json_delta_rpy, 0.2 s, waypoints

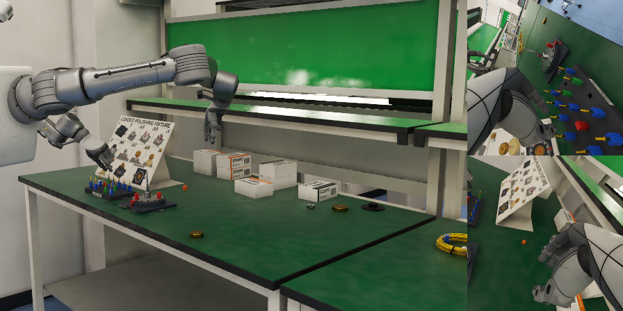R 661 -395 242, -5 8 -100, 75 66 2, 40, tips 14 23 134, 26 79 135, 7 79 135, -11 43 71. L 605 48 99, 46 -21 -86, 27 96 -9, 10, tips 16 -32 134, 16 -70 135, 7 -47 80, -11 -43 71. Base. Camera -944 -1372 515, 86 47 -18, 48 -88 0

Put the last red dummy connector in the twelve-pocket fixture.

{"right": {"position": {"x": 0.0, "y": -0.2, "z": -0.1}, "grip": 0.39, "thumb": {"thumb_x": 0.2, "thumb_y": -0.6, "thumb_z": -0.5}, "index": {"index_x": 0.0, "index_y": -0.2, "index_z": -0.4}, "middle": {"middle_x": 0.0, "middle_y": -0.2, "middle_z": -0.1}, "ring": {"ring_x": 0.0, "ring_y": 0.1, "ring_z": -0.2}}, "left": {"position": {"x": -3.6, "y": 12.7, "z": -28.5}, "rotation": {"roll": 0.1, "pitch": 0.0, "yaw": -2.4}, "thumb": {"thumb_x": -0.4, "thumb_y": 0.4, "thumb_z": 0.2}, "index": {"index_x": -0.2, "index_y": 0.4, "index_z": -0.1}, "middle": {"middle_x": -0.1, "middle_y": -0.1, "middle_z": 0.2}, "ring": {"ring_x": 0.0, "ring_y": 0.0, "ring_z": 0.1}}}
